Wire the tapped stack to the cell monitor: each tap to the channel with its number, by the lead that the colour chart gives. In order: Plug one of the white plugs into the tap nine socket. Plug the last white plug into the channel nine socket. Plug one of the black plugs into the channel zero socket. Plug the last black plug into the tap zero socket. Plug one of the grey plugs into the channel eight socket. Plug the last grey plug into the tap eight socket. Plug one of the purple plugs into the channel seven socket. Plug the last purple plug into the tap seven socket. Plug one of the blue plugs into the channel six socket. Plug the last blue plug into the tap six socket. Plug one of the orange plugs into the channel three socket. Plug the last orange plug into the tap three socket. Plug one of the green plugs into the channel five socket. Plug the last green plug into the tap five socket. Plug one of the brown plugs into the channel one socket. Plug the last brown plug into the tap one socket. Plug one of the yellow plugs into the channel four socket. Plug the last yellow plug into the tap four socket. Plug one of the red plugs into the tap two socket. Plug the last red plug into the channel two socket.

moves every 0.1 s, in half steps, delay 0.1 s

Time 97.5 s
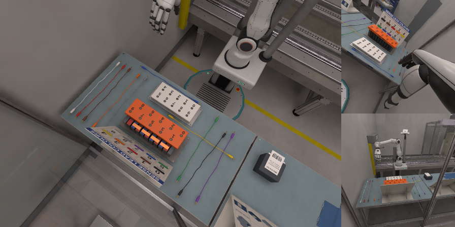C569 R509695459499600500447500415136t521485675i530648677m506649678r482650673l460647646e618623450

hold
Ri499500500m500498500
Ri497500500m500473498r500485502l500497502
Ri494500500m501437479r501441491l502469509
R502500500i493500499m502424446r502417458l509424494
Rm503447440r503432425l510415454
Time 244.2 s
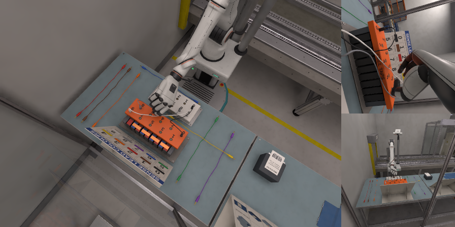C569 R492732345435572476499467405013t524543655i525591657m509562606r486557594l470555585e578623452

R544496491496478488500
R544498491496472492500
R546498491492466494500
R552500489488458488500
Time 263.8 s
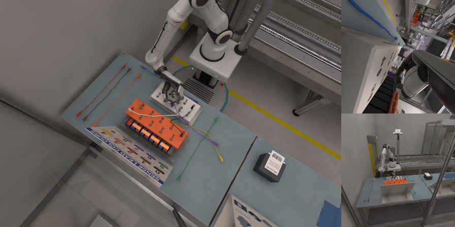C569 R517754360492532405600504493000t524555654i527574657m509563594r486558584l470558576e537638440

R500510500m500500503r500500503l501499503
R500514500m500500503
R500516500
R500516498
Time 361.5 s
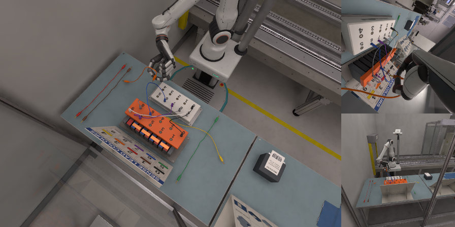C569 R494718380448522417585517451000t524551655i526577657m509564589r486561580l469559573e575623458

R576590501518466478500
R562580501514474478500
R546568501510482478500
R532554502506490482500
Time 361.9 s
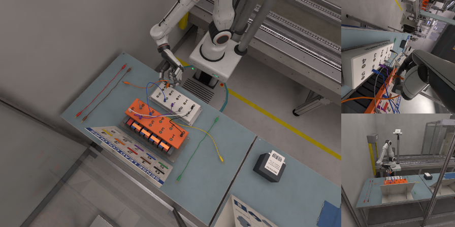C569 R510737380472537411596508473000t523551655i526577657m509564589r486561580l469559573e562625455

R520542500504496486500
R512526500504498490500
R504516500502500494500t501505498i501495497
Rt501504498i501495498m500500501
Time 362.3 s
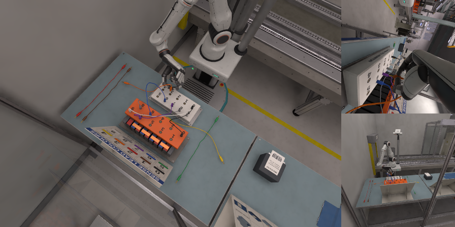C569 R514745380478542412597500476000t523550655i526577657m509564589r486561580l469559573e553628453

R500502502502500498500t501503499i501496499m500499503r500499502l501500501
Ri501496498m500499504r500498503l501499502
Rm500499504l501499503
Rr500499502
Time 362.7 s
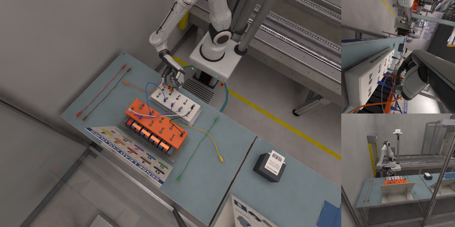C569 R514746380479542412597499476000t524550655i526577657m509563592r486560582l469558574e551629453

R502498500
Rt501505498i500495498m500500501r500500502l501500501
R500502500t501507497i501493496r499500500
R500508500502500498500t502509496i502491495m500500498r499501498l500501499
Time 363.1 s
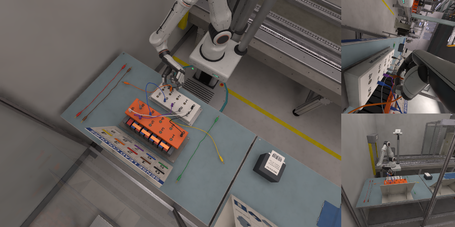C569 R514746380479543412597499476000t524550655i526577657m510563594r486559584l470558576e552629453

R500518502508500496500m500501497r500501497l500501497
R500524502512500494500t502509496m500501496r500501497
R500526500512500492500t501510496i501491495r500501497
R500528500512500492500t501509496l500501499
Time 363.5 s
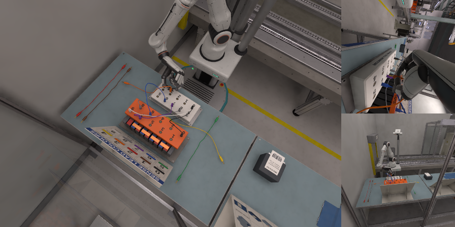C569 R514751380480548415597497476000t524550655i527577657m510564590r486560581l469559573e550630452

R500522500m500500499
R502516500
R502512502
R502510502
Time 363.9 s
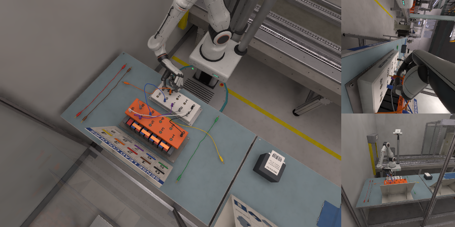C569 R514756380482552417597495476000t524550655i526577657m510564589r486561580l468560573e545632451

R502510502
R502508500
R500504500
hold
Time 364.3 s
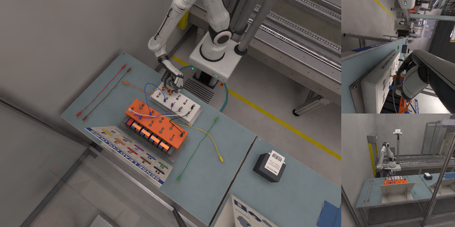C569 R514758380482552417597495476000t523550655i526577657m510564589r486561580l468560573e544632450

hold
Rt502510496
Rt502509496
Rt502511495i502490494
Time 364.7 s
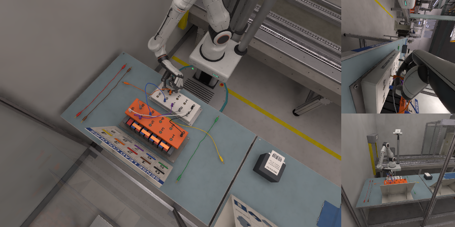C569 R514758380482552417597495476000t523550655i526577657m510564589r486561580l468560573e544632450

Rt503514494i503487493
R500506500
R500512502t502510496i501490495m500501499r500501499l501500499
R500516502t502511495i500488493
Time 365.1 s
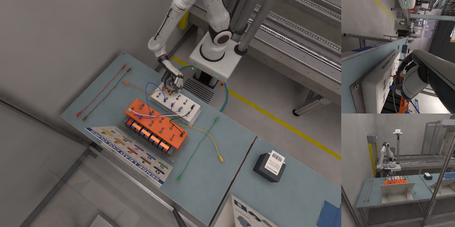C569 R514758380482552417597495476000t524551655i528577657m510564589r486561580l468560573e544633450

R500516502t502513494i501487492
R500516500t503515493i503485491
R500518500t504516492i503483490
R500520500t506518492i504482489
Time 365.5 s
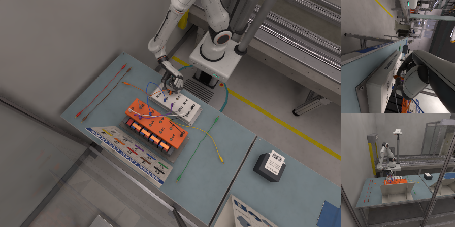C569 R514761380482552417597495476000t521551654i526577657m510565588r486561579l469560572e541634450

R500520500i503481488
R500514500
Rt506518491
hold
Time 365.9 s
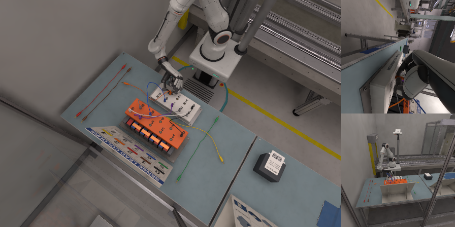C569 R514763381482552417597495476000t520552654i526578658m510565588r486561579l469560572e539635450

hold
hold
R500504500t504512495i502487493
R500498500t501503499i500497499
Rt500499500i500501500
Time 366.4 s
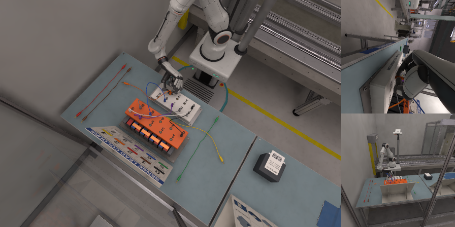C569 R514763381482553417597495476000t520552654i526578658m510565588r486561579l469560572e540635450

Rt500498500i500502500
Rt500497500i500502500
Rt500497500i500503500
Rt501494500i499510499m500499504r500499502l500499502
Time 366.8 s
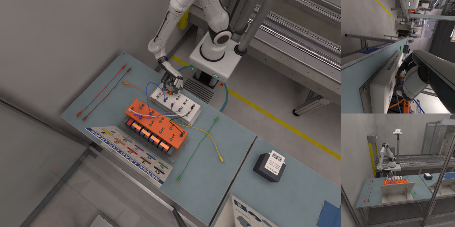C569 R514763381482552417597495476001t520550654i526579658m510565588r486561579l469560572e540635450

Rt502492501i498512499m500497510r500495505l501497507
R502498502t503495500i499508499m499497510r500499507l500498505
Rm499499510r500499505l501498508
Rm499500507r499502506
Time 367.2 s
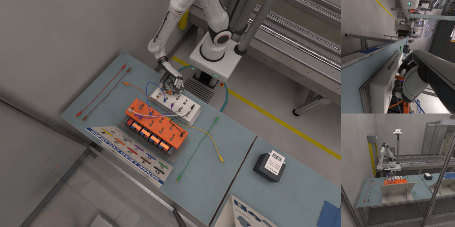C569 R514762381482552417597495476013t523542655i525591657m509561598r486559585l469557577e540635450

Rt501501500l501499505
Rm500500503r500500503
Rr500499502l501500502
R500500500r500499502
